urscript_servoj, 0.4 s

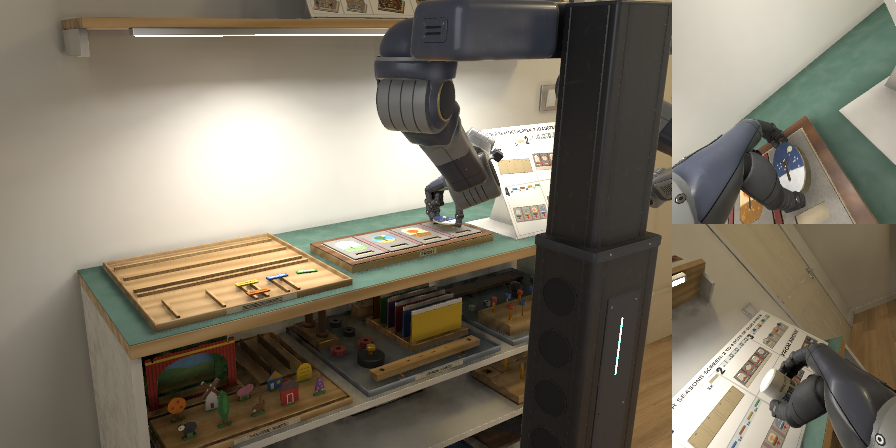R joints -22 -63 55 106 13 17 120, 287 -522 1003, 97 20 -17, 20 -98 0, 32, tips 15 22 124, 23 69 125, 6 70 125, -10 42 57, -22 41 53. L joints -65 57 30 38 -53 -67 53, 500 -243 887, 0 0 -100, -100 -1 0, 75, tips 15 0 124, 24 -89 125, 6 -90 125, -10 -42 58, -21 -41 52. Torso joints 627. Base. Camera -711 851 1337, 82 -51 -28, -53 -85 -1
servoj([-0.3785, -1.0913, 0.9682, 1.8523, 0.2185, 0.2892, 2.0987]) # right
rq_move(169) # right
set_thumb([0.015, 0.022, 0.124]) # right
set_index([0.023, 0.069, 0.125]) # right
set_middle([0.006, 0.070, 0.125]) # right
set_ring([-0.010, 0.042, 0.057]) # right
set_little([-0.022, 0.041, 0.053]) # right
servoj([-1.1270, 1.0031, 0.5209, 0.6554, -0.9322, -1.1703, 0.9293]) # left
rq_move(56) # left
set_thumb([0.015, 0.000, 0.124]) # left
set_index([0.024, -0.089, 0.125]) # left
set_middle([0.006, -0.090, 0.125]) # left
set_ring([-0.010, -0.042, 0.058]) # left
set_little([-0.021, -0.041, 0.052]) # left
set_torso([0.627])
set_base([0.000, 0.000, 0.0000])

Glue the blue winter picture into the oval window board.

rq_move(208) # right
set_thumb([0.015, 0.029, 0.123]) # right
set_index([0.022, 0.065, 0.125]) # right
set_middle([0.007, 0.066, 0.124]) # right
set_ring([-0.010, 0.043, 0.057]) # right
set_little([-0.021, 0.041, 0.053]) # right
servoj([-1.1242, 1.0087, 0.5182, 0.6354, -0.9387, -1.1676, 0.9500]) # left
rq_move(95) # left
set_thumb([0.015, -0.008, 0.125]) # left
set_index([0.023, -0.086, 0.125]) # left
set_middle([0.006, -0.086, 0.125]) # left
set_ring([-0.011, -0.042, 0.057]) # left
set_little([-0.021, -0.040, 0.053]) # left
